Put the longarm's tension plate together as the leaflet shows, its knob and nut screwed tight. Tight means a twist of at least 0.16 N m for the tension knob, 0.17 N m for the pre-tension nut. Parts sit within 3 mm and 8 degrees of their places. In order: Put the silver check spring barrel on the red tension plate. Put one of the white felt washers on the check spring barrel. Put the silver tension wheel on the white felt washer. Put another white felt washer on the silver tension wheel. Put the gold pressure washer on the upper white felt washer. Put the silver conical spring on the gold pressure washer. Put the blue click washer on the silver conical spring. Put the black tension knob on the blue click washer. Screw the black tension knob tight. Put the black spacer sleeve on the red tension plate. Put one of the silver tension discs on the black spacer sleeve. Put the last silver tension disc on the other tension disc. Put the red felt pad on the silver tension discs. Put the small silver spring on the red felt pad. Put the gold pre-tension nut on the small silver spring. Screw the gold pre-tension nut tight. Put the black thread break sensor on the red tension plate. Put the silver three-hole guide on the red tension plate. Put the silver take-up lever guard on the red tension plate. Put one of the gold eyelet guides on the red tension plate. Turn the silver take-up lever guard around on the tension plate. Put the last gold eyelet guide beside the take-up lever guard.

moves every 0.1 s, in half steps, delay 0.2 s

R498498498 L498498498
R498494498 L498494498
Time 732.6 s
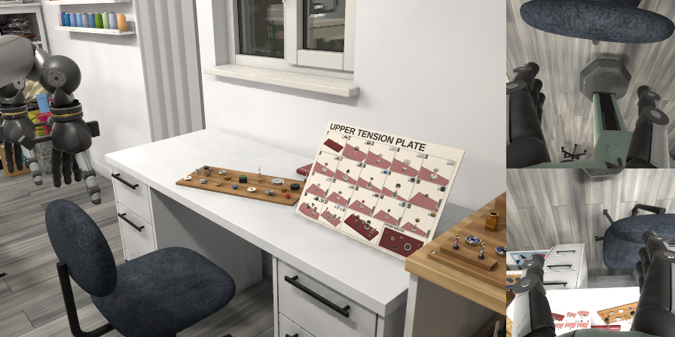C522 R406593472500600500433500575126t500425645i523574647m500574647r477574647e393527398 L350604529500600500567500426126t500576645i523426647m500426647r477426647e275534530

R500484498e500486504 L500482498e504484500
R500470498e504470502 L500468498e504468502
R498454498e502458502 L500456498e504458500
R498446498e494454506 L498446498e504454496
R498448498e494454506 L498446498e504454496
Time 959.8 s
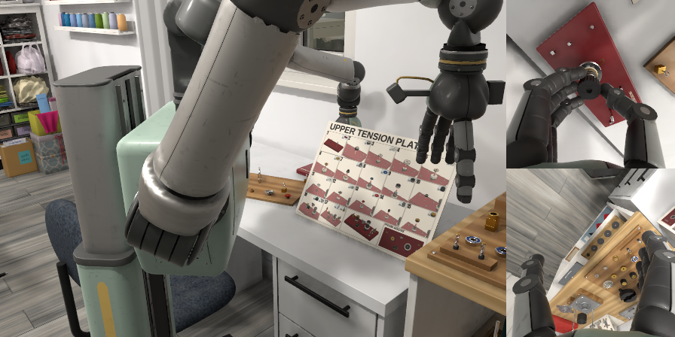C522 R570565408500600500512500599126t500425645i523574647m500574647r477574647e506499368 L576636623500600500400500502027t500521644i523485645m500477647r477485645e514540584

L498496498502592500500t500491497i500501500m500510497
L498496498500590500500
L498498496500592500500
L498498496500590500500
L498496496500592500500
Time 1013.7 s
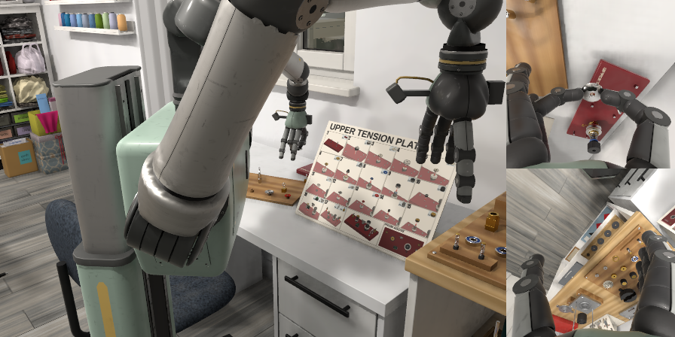C522 R570565408500600500512500599126t500425645i523574647m500574647r477574647e506499368 L538634642500600500552500586020t500522628i523418643m500484630r477418643e496524581

L579506513502490498500
L562512510502492500500
L538520505
L514528502500498498500
L502524500
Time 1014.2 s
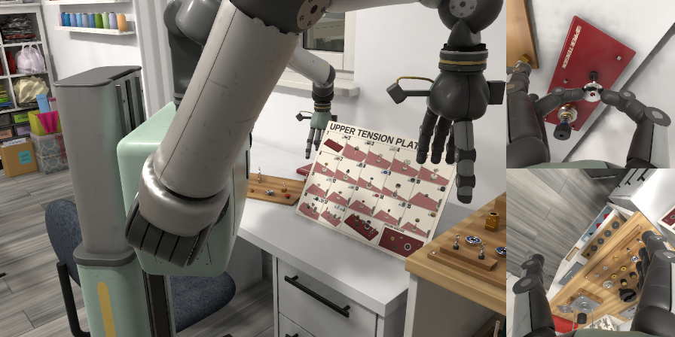C522 R570565408500600500512500599126t500425645i523574647m500574647r477574647e506499368 L559636646499600500545500589020t500522629i523418643m500484630r477418643e513535582

L498518498
hold
L498500498
hold
hold
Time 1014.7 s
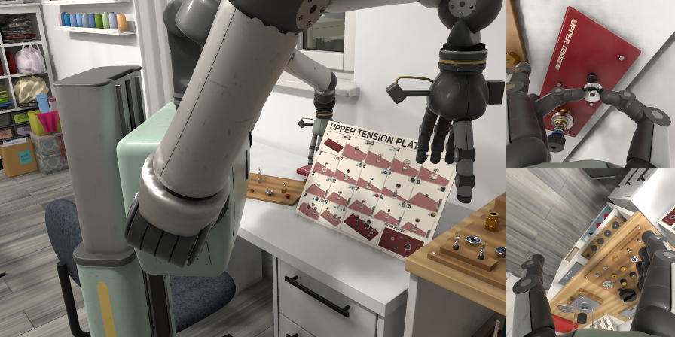C522 R570565408500600500512500599126t500425645i523574647m500574647r477574647e506499368 L560642646500600500544500590020t500522629i523418643m500484630r477418643e514540584

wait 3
L498496498
hold
hold
L498498498
L498500496
L498504496
L498508498
L498512498
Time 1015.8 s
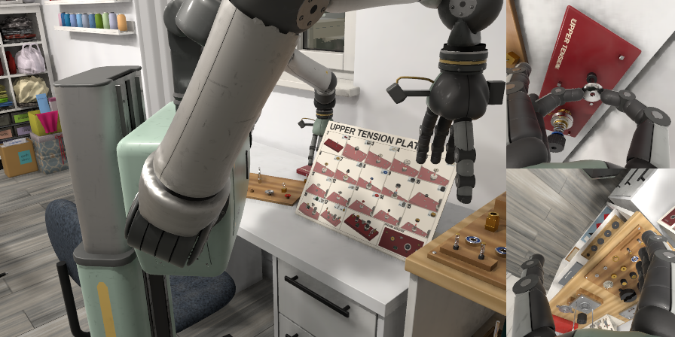C522 R570565408500600500512500599126t500425645i523574647m500574647r477574647e506499368 L560642646500600500544500590020t500522629i523418643m500484630r477418643e514540584

L498514498
L498518498
L498518498
L498516498
L498514498
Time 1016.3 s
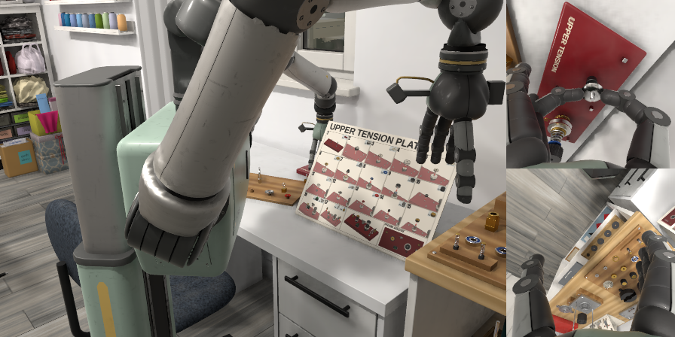C522 R570565408500600500512500599126t500425645i523574647m500574647r477574647e506499368 L560647646500600500544500590020t500522629i523418643m500484630r477418643e515542585

L498512498
L498510498
L498506498
L498502498
L498500498
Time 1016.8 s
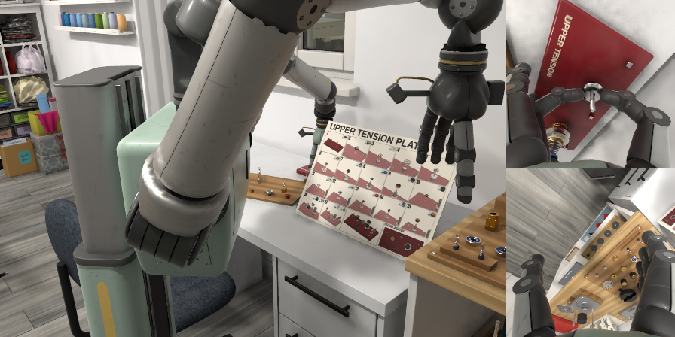C522 R570565408500600500512500599126t500425645i523574647m500574647r477574647e506499368 L560651646500600500544500590020t500522629i523418643m500484630r477418643e516545585

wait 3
Lt500498499m500502499
Lt500501500m500501500
Lm500499500
hold
Lt500502500m500498500
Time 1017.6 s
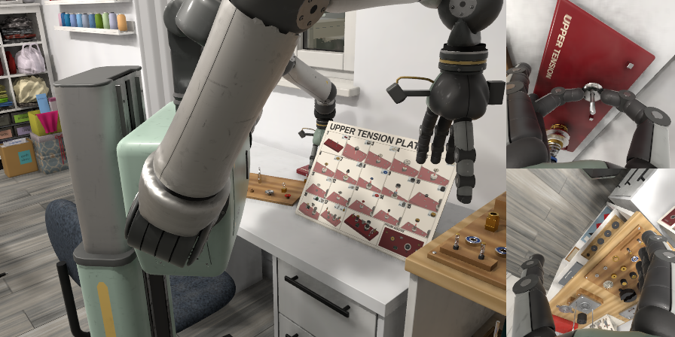C522 R570565408500600500512500599126t500425645i523574647m500574647r477574647e506499368 L560651646500600500544500590020t500522629i523418643m500484630r477418643e516545586

Lt500502500m500498500
Lt500505500i500499499m500494500r500499499
Lt500508501i500489494m500490500r500489494
Li500486492m500491500r500485491
Lt500504500i500487491r500485490
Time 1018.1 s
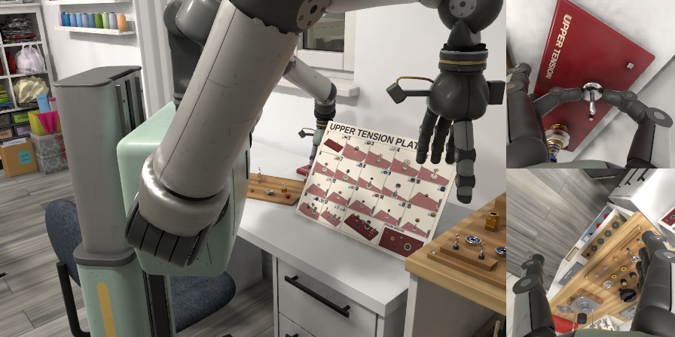C522 R570565408500600500512500599126t500425645i523574647m500574647r477574647e506499368 L560651646500600500544500590026t500524629i523418643m500481630r477418643e516545586

Li500494495r500490492
Li500496496r500494495
Li500496497m500499500r500496497
hold
Li500495496
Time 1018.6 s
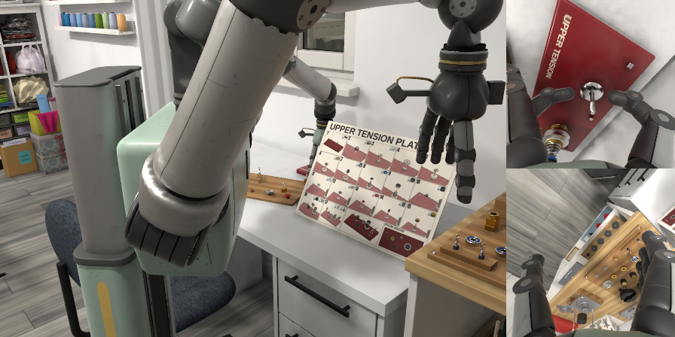C522 R570565408500600500512500599126t500425645i523574647m500574647r477574647e506499368 L560651646500600500544500590041t500530629i523406636m500472630r477400631e516545586

Li500496496
Li500496496
Li500496496
Li500498498
L498492498
L498484498
L498472498i500498498
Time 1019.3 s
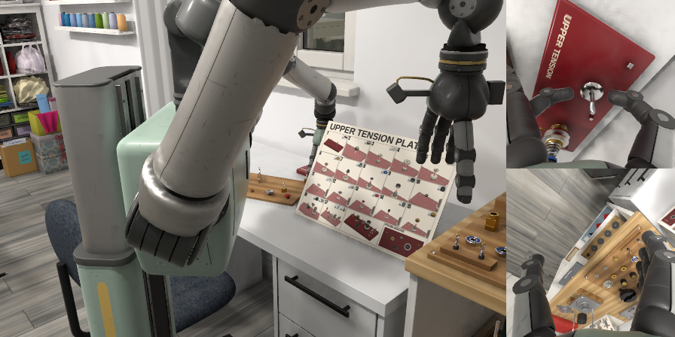C522 R570565408500600500512500599126t500425645i523574647m500574647r477574647e506499368 L560651646500600500544500590041t500531629i523402633m500472630r477398629e516545586

L496462498
L494452496
L488444492i500496496
L475448479500498500500i500495496
L459460463500494500500
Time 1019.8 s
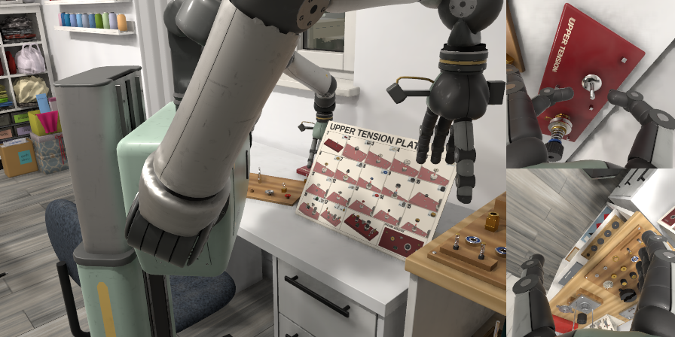C522 R570565408500600500512500599126t500425645i523574647m500574647r477574647e506499368 L560644646500600500544500590041t500530629i523405636m500472630r477398629e514540584

L446472450500492500500i500495496
L438480444500492502500i500496496
L434484442500492502500i500497497
L432488442498492500500i500497497
L434492442498492500500i500497498
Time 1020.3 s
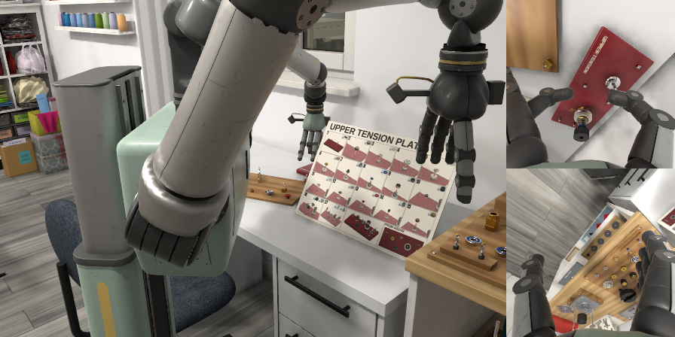C522 R570565408500600500512500599126t500425645i523574647m500574647r477574647e506499368 L549634636500600501540499592041t500530629i523400632m500472630r477398629e500526581

L436498440500492502500
L438506436500490502500i500497497
L440512436498488500500
L440514436498488500500e453480480
L438512436500490500500
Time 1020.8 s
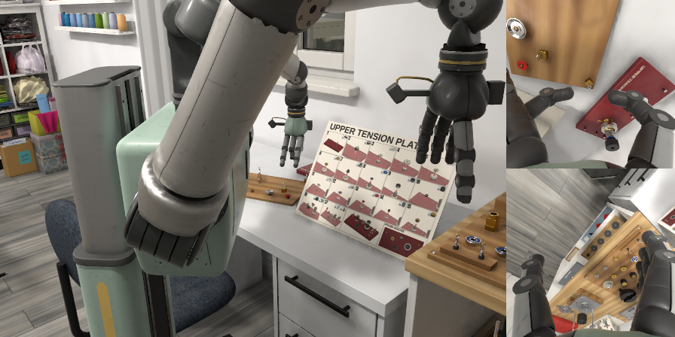C522 R570565408500600500512500599126t500425645i523574647m500574647r477574647e506499368 L531634620500600501532499595041t500530629i523399630m500472630r477398629e482517576

L438512434500490500500
L440514436498488500500e436504492
L446522446498490500500e442514502
L461534459500494500500e470516507
L475542473500496502500
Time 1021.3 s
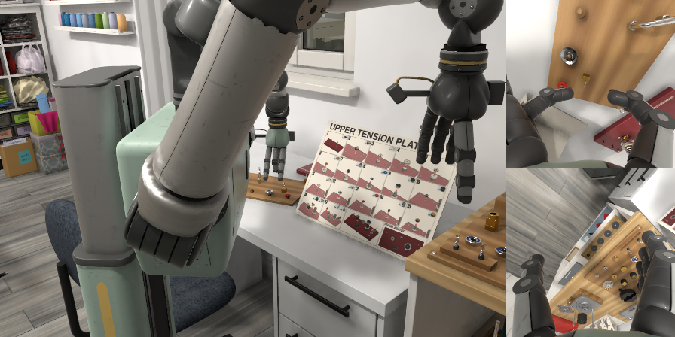C522 R570565408500600500512500599126t500425645i523574647m500574647r477574647e506499368 L515638603500600500521500598041t500530629i523398629m500472630r477398629e467513571

L485542482
L492534492
L492524494
L494512496
hold
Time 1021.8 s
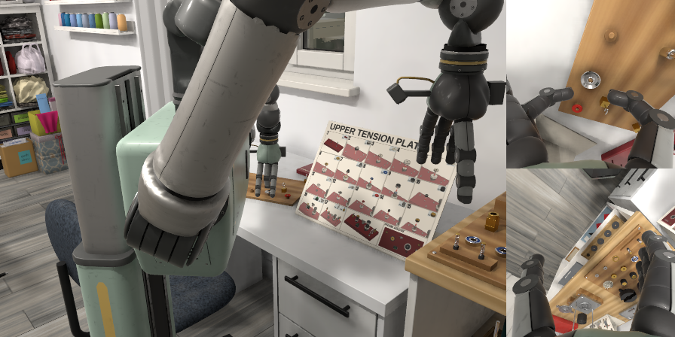C522 R570565408500600500512500599126t500425645i523574647m500574647r477574647e506499368 L509649596499600500518500598041t500530629i523398629m500471630r477398629e464518575

hold
hold
hold
L498502500
L498508500
L498512500
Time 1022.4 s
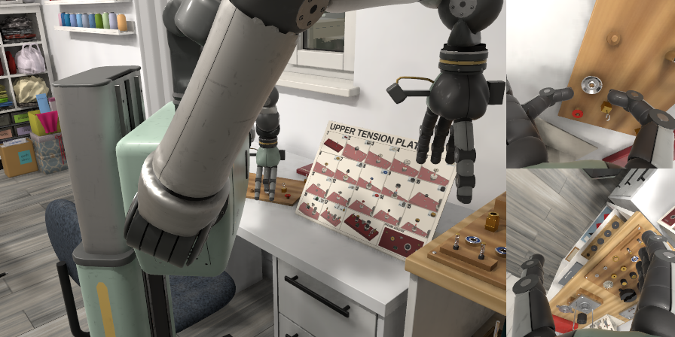C522 R570565408500600500512500599126t500425645i523574647m500574647r477574647e506499368 L508650596500600500518500598041t500530629i523398629m500471630r477398629e464519576

L500514502
L500512500
L498508498
hold
hold
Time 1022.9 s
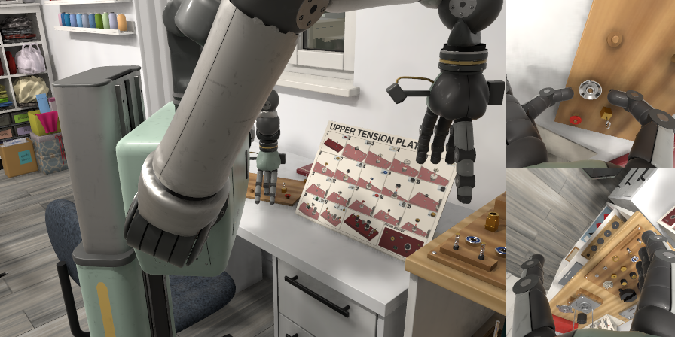C522 R570565408500600500512500599126t500425645i523574647m500574647r477574647e506499368 L508654596500600500518500598041t500530629i523398629m500471630r477398629e465521578

hold
Lt500496500m500503500
Lt500492500m500507500
Lt500489500m500510500
Lt500495500m500504500
Lt500500499i500502502m500502499r500501501
Lt500504500i500499500m500501500r500500499
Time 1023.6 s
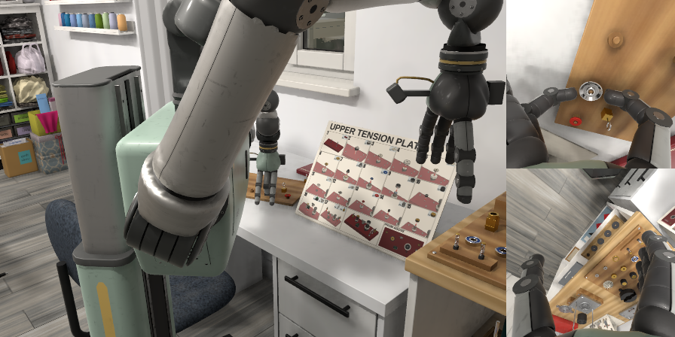C522 R570565408500600500512500599126t500425645i523574647m500574647r477574647e506499368 L508654596500600500518500598029t500524629i523398629m500477630r477398629e465522578

Lt500499500m500504500
Lt500496500m500504501r500499499
Lt500494500
Lt500498500m500499500
Lt500499499i500500499m500504498r500498498
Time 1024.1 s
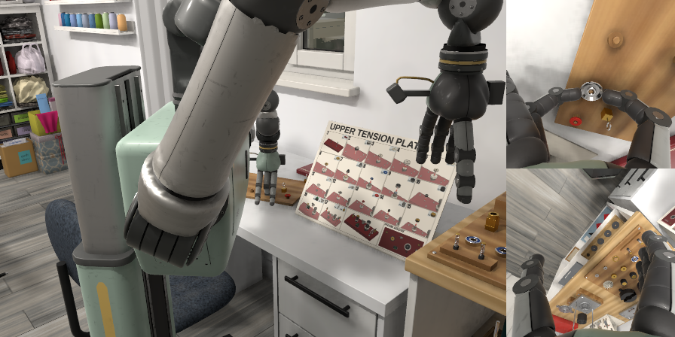C522 R570565408500600500512500599126t500425645i523574647m500574647r477574647e506499368 L508654596500600500518500598024t500523629i523398630m500481630r477401632e465522578

Lt500498498i500503503m500507497r500502502
Li500505505r500505504
Lt500497498i500506504r500506505
L498500500i500505504r500505504
Li500503502r500505503
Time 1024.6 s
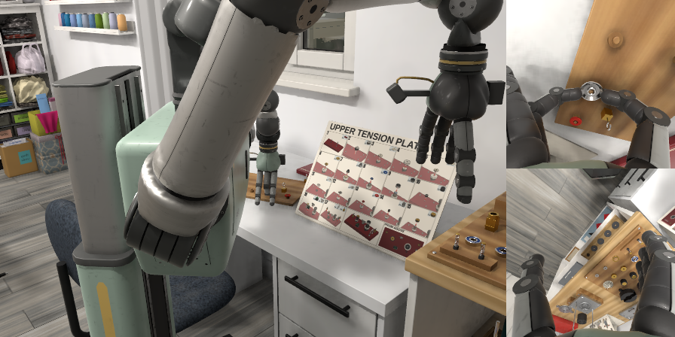C522 R570565408500600500512500599126t500425645i523574647m500574647r477574647e506499368 L508654596500600500518500598023t500522629i523402633m500482631r477402633e465522578

hold
hold
Li500503502r500506503
Li500504503r500507504
hold
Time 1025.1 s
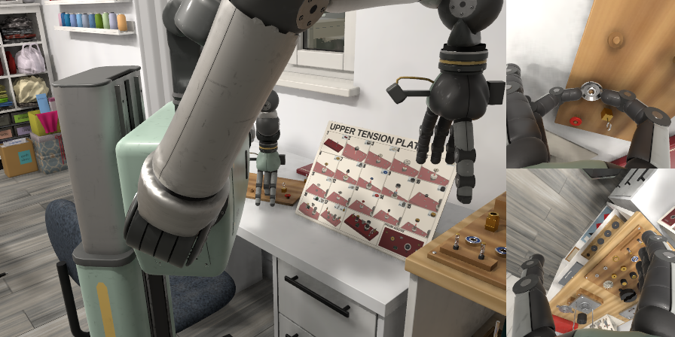C522 R570565408500600500512500599126t500425645i523574647m500574647r477574647e506499368 L508654596500600500518500598023t500522629i523408638m500482631r477409638e465522578

Li500502501r500504503
Lt500497499i500498499
hold
Li500501500r500501500
Li500501500r500499499
Li500501501r500500499
Li500504502r500501500
L498498500i500503502
L498494500i500501500
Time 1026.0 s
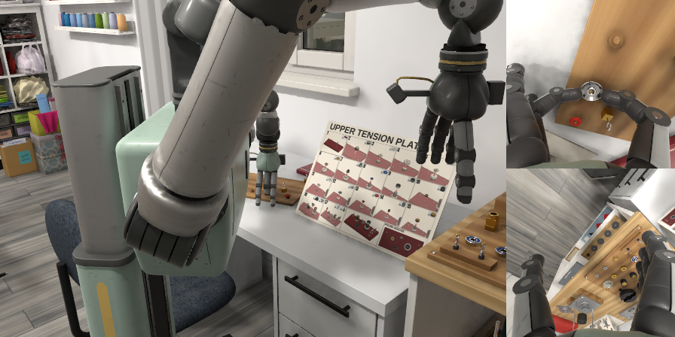C522 R570565408500600500512500599126t500425645i523574647m500574647r477574647e506499368 L508654596500600500518500598023t500522629i523411640m500482631r477417643e465522578

L496490498i500501500
L496488498
L498488498i500503501
L498490498
L498492498
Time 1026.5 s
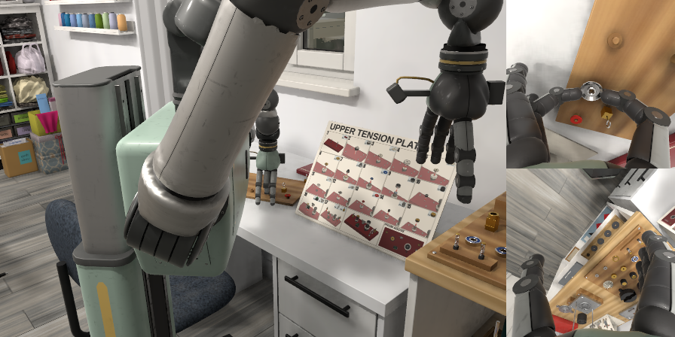C522 R570565408500600500512500599126t500425645i523574647m500574647r477574647e506499368 L508653596499600500518500598023t500522629i523415642m500482631r477418643e465521577

hold
hold
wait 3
L500498498
hold
hold
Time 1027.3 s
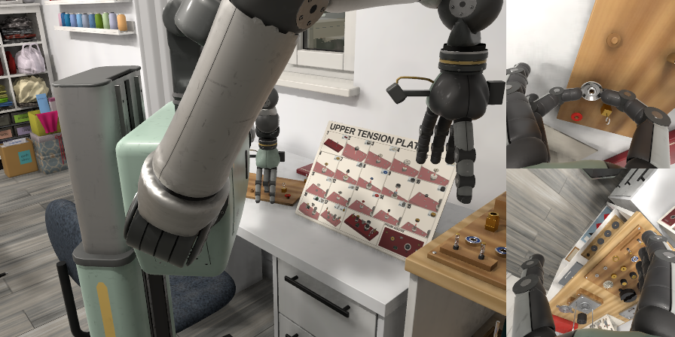C522 R570565408500600500512500599126t500425645i523574647m500574647r477574647e506499368 L508652596500600500518500598023t500522629i523417642m500482631r477418643e464520576

hold
L498490500
L500482502
L502468500
L504458502500502500500
L512454510
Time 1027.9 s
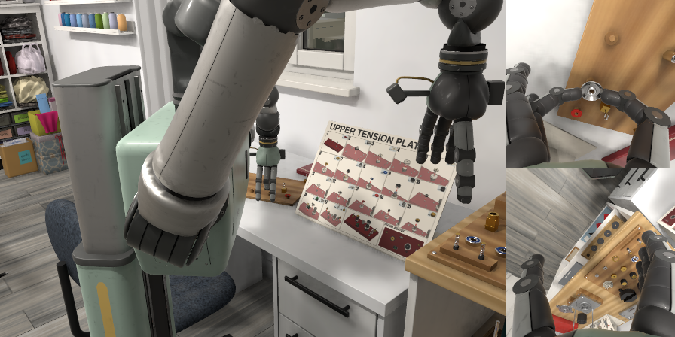C522 R570565408500600500512500599126t500425645i523574647m500574647r477574647e506499368 L508649596500600500518500598023t500522629i523417642m500482631r477418643e464519576

L523454521500504500500
L537462541500506500500
L550470556500506500500
L556474564500506500500
L558474566500508498500
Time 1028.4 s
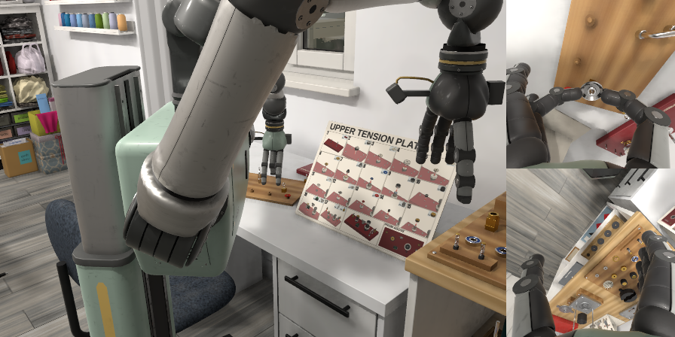C522 R570565408500600500512500599126t500425645i523574647m500574647r477574647e506499368 L515638603499600500522500598023t500522629i523417642m500482631r477418643e465515572

L558474564500508498500
L560478564500508500500
L562486562502508500500
L566494564502506500500
L566498562502506500500
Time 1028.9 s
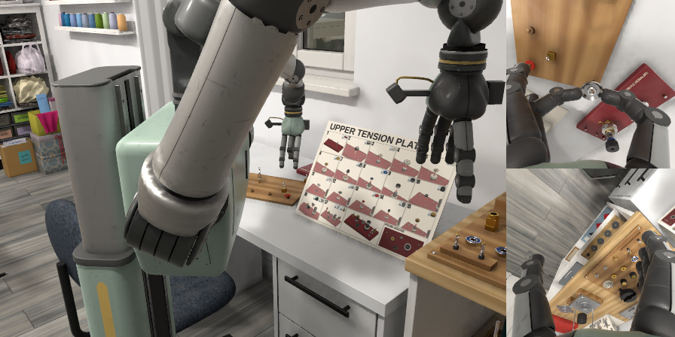C522 R570565408500600500512500599126t500425645i523574647m500574647r477574647e506499368 L532632621500600500529501596023t500522629i523417642m500482631r477418643e479518578

L566500558500508498500
L566502556500508498500
L566504554502506500500
L560506550502506500500
L549510542502506498500
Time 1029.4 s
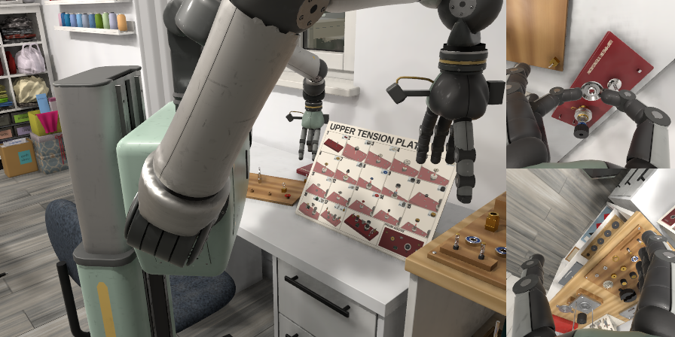C522 R570565408500600500512500599126t500425645i523574647m500574647r477574647e506499368 L551633638499600499535501594022t500522629i523417642m500482631r477418643e499528583

L531520527
L512530512
L502528502
L498518500
L498508498
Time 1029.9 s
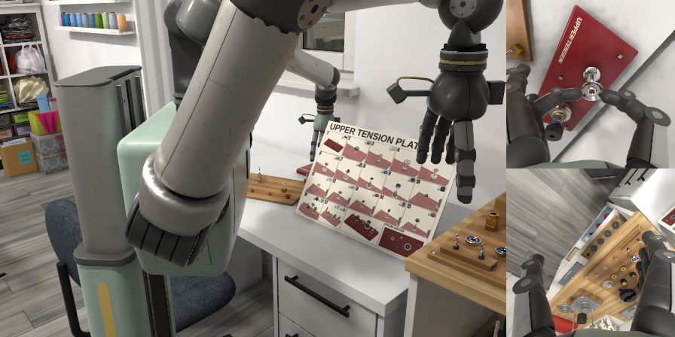C522 R570565408500600500512500599126t500425645i523574647m500574647r477574647e506499368 L560639646500600500538501593022t500522629i523417642m500482631r477418643e514539584

hold
L498498498
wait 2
L498498496
L500500496
L500504498
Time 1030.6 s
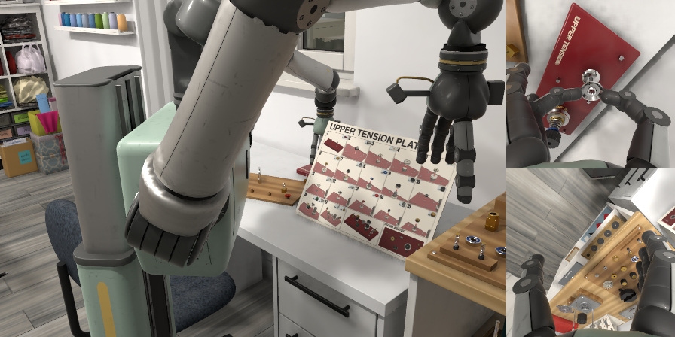C522 R570565408500600500512500599126t500425645i523574647m500574647r477574647e506499368 L560641646500600500538500593022t500522629i523417642m500482631r477418643e514541585

L498506498
L498510498
L498512498
L498514498
L498516498
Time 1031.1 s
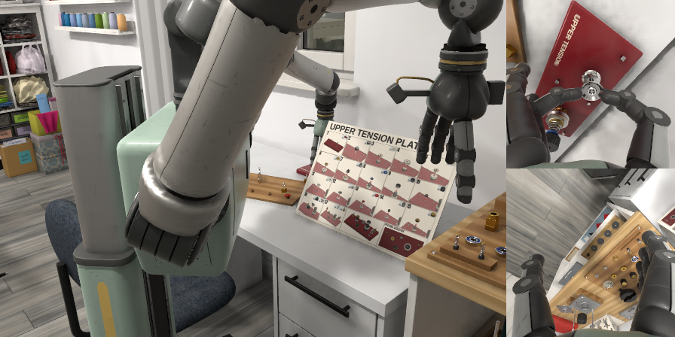C522 R570565408500600500512500599126t500425645i523574647m500574647r477574647e506499368 L561643646500600500538500593022t500522629i523417642m500482631r477418643e514542585

L498516498
L498514498
L498510498
L498506498
L498502498
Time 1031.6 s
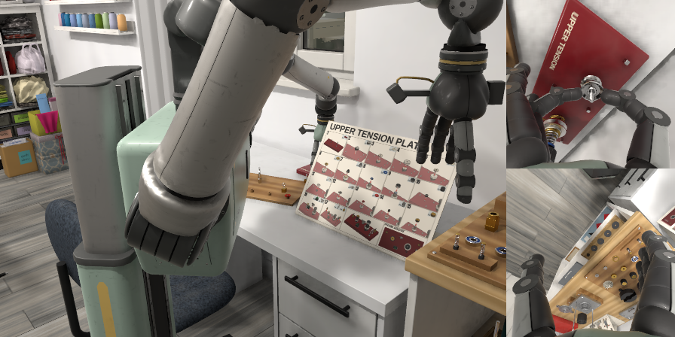C522 R570565408500600500512500599126t500425645i523574647m500574647r477574647e506499368 L561648646500600500538500593022t500522629i523417642m500482631r477418643e515545586

L498500498
L498500498
hold
hold
hold
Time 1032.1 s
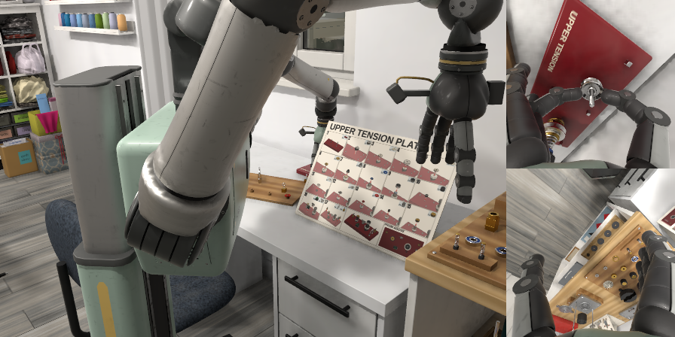C522 R570565408500600500512500599126t500425645i523574647m500574647r477574647e506499368 L561649646500600500538500593022t500522629i523417642m500482631r477418643e515546586

Lt500498499m500503498
Lt500499500m500501500
Lt500501500m500499500
hold
Lt500502500m500498500
Lt500503500i500496498m500496500r500496498
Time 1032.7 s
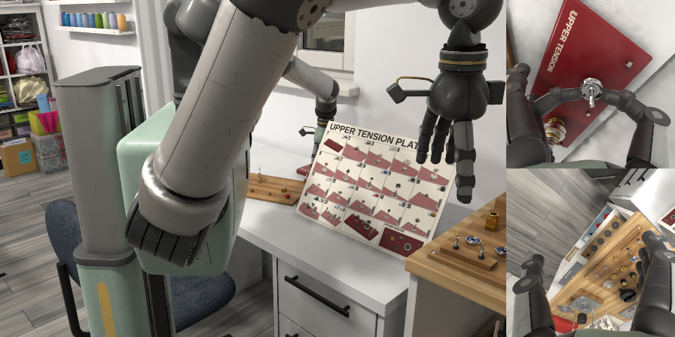C522 R570565408500600500512500599126t500425645i523574647m500574647r477574647e506499368 L561649646500600500538500593023t500522629i523417642m500482631r477418643e515546586

Lt500506500i500489494m500493500r500489494
Lt500508500i500488492m500491500r500485490
Lt500505500i500488491r500486490
Li500490493r500490493
Li500493495
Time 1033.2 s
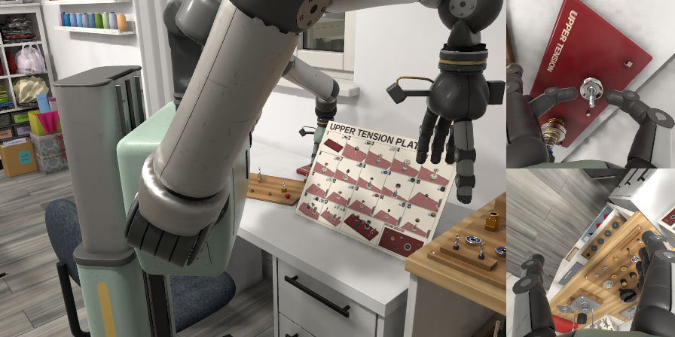C522 R570565408500600500512500599126t500425645i523574647m500574647r477574647e506499368 L561649646500600500538500593035t500527629i523408638m500475631r477409638e515546586

Li500496497r500497498
Lr500499499
Li500499499
Lr500499499
hold
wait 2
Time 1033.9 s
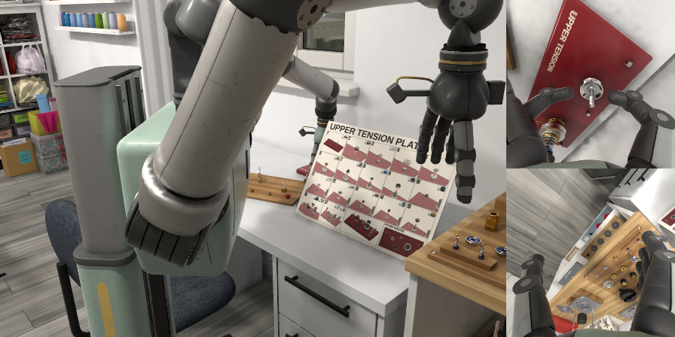C522 R570565408500600500512500599126t500425645i523574647m500574647r477574647e506499368 L561649646500600500538500593042t500530629i523398629m500471631r477399631e515546586

hold
L496496498r500498498
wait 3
L498490498t500499500m500501500r500498498
L498480496t500497499i500502502m500505498r500499499
L496468496t500498500i500499500m500502500r500498498
L494460496i500501500m500502499
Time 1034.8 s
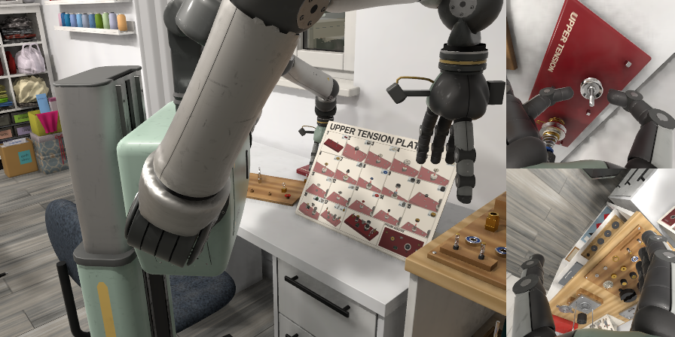C522 R570565408500600500512500599126t500425645i523574647m500574647r477574647e506499368 L561648646500600500538500593041t500530629i523398629m500471631r477400631e515545586

L492452490t500497499i500502502m500504499r500500499
L487450478500502500500t500501500i500499499m500501500r500497497
L473458463500508500500t500499500m500499501r500497498
L458472447500512500500t500501500r500497498
L452484438500512500500r500496497
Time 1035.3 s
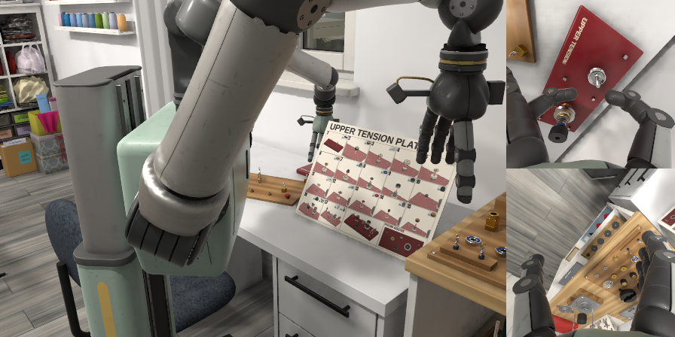C522 R570565408500600500512500599126t500425645i523574647m500574647r477574647e506499368 L559637643500600500539500592035t500528629i523400631m500476630r477402633e511538584

L450488432500512502500
L452490430498512502500
L454490430498512500500e453460480
L454494430500512500500
L454498430500512500500
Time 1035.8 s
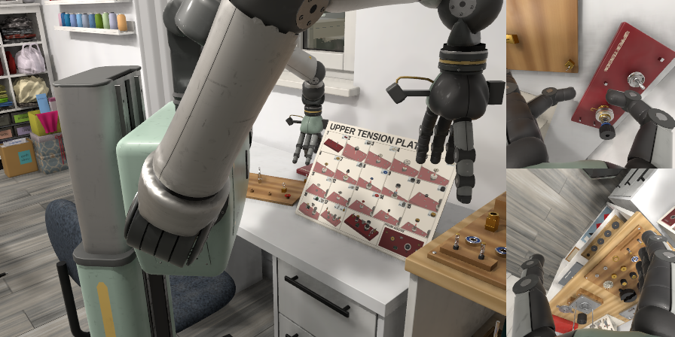C522 R570565408500600500512500599126t500425645i523574647m500574647r477574647e506499368 L546634625500600500549500587037t500528629i523399631m500474631r477398629e495524581

L454508430498512500500t500499500
L453514428498512500500
L455516427500510500500
L455516427500510502500e460494491
L456518429498512502500e454506502
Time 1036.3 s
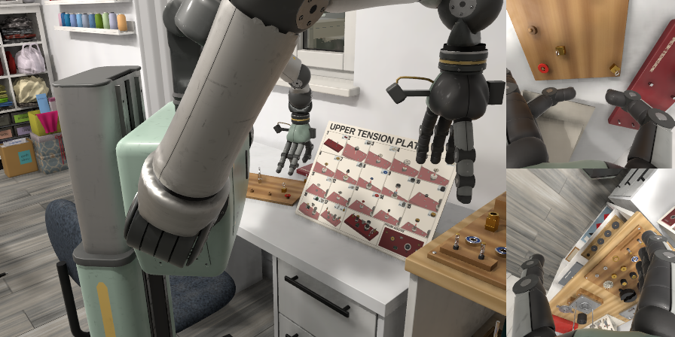C522 R570565408500600500512500599126t500425645i523574647m500574647r477574647e506499368 L534636606500600500559499581036t500528629i523399631m500474631r477397629e482516576

L456520435498510500500e452514508
L464528449500508500500e463524515
L475538463e483528521
L485542478
L492538488
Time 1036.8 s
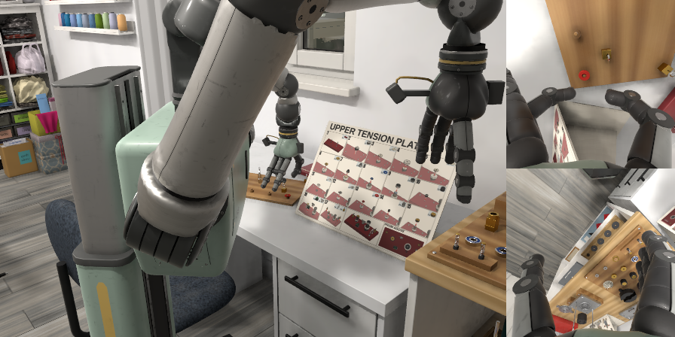C522 R570565408500600500512500599126t500425645i523574647m500574647r477574647e506499368 L523643590500600500566500575036t500527629i523399631m500474631r477397629e469518576

L494530494
L494518498
L496506498
hold
hold
